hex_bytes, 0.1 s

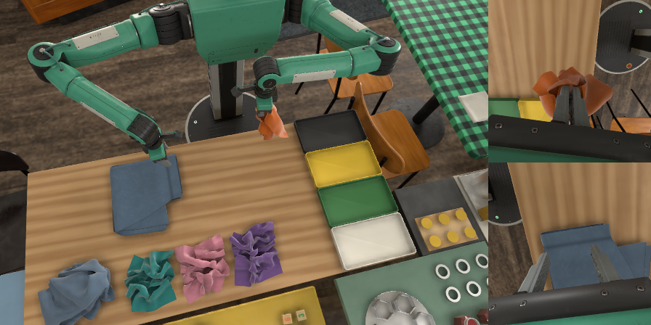R -247 1100 517, 16 99 4, 25 0 -97, 60. L 92 980 634, 0 100 0, -6 0 100, 3. Base. Camera 1293, 3 91 41, 100 -3 0

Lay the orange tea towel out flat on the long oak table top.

84A7FD8068138E480174C800800800800800800F76800800800
